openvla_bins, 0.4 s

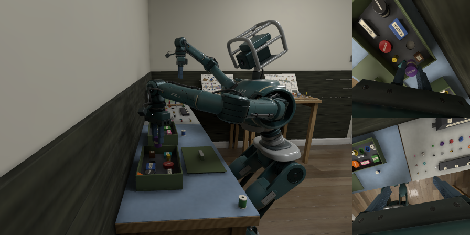R 27 -269 1326, 0 97 26, -7 -26 96, 110. L -74 89 820, 0 97 26, -69 -19 70, 28. Base. Camera 400, 0 -97 -26

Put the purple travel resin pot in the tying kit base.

128 128 128 128 128 128 255 113 139 102 128 156 135 43 128 128 128
